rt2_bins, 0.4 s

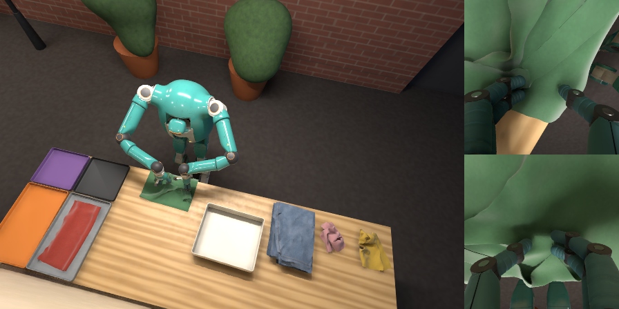R 445 -32 818, 0 0 -100, 0 -100 0, 25, tips 0 -22 146, 12 20 146, -12 20 146. L 419 132 818, 1 0 -100, -94 -34 -1, 45, tips 0 32 145, 12 -30 146, -12 -30 146. Base. Camera 1027 499 2483, -48 -6 -87, -23 97 5

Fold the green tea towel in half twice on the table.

0 132 128 128 128 128 128 203 128 128 128 128 128 128 128 128 128 133 128 128 128 128 128 163 128 128 128 128 126 128 128 128 128 128 128 128
